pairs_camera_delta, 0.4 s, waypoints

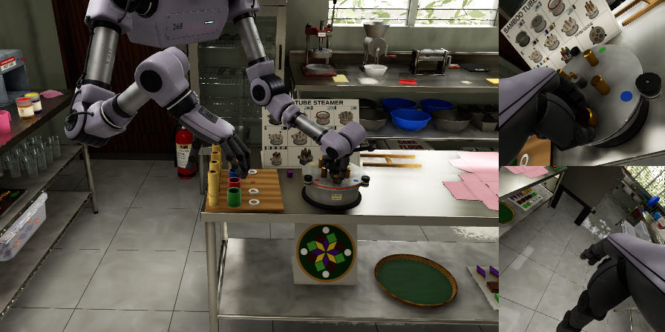R -68 1 918, 0 90 43, 99 5 -10, 96, tips 15 -12 123, 26 105 124, 5 106 125, -16 106 122, -40 102 103. L 309 40 1525, -2 91 42, 17 42 -89, 27, tips 15 -25 124, 22 -68 125, 5 -67 125, -11 -40 66, -27 -37 59. Base. Camera 806, 0 -90 -43

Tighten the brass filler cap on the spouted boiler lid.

R: position x=+0 y=+0 z=+0 thumb thumb_x=+0 thumb_y=+0 thumb_z=+0 index index_x=+0 index_y=+0 index_z=+0 ring ring_x=+0 ring_y=+0 ring_z=+0 | L: position x=+0 y=-1 z=+0 rotation rx=-0.4 ry=+45.2 rz=+20.6 grip=-18 thumb thumb_x=+2 thumb_y=-23 thumb_z=-7 index index_x=-1 index_y=+12 index_z=-4 middle middle_x=+0 middle_y=+11 middle_z=-4 ring ring_x=+0 ring_y=+0 ring_z=-4 little little_x=+0 little_y=+0 little_z=-3 | base forward=+0 left=+0 turn_left=+0.0
